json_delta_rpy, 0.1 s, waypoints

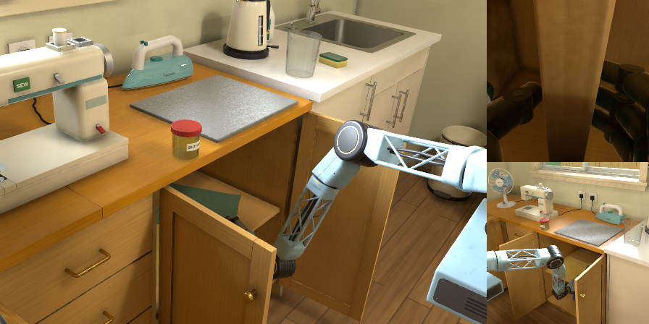R 921 -100 418, 97 -17 -17, 17 -2 99, 50, tips 0 -38 176, 30 36 178, 0 35 178, -30 35 178. Camera 44 1098 1499, 49 -73 -47, -80 -59 8

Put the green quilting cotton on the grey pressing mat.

{"arm": {"position": {"x": -6.2, "y": 1.7, "z": -0.5}, "thumb": {"thumb_x": 0.0, "thumb_y": 0.1, "thumb_z": 0.1}, "index": {"index_x": 0.0, "index_y": -0.5, "index_z": -0.4}, "middle": {"middle_x": 0.0, "middle_y": -0.3, "middle_z": -0.4}, "ring": {"ring_x": 0.0, "ring_y": -0.2, "ring_z": -0.4}}}
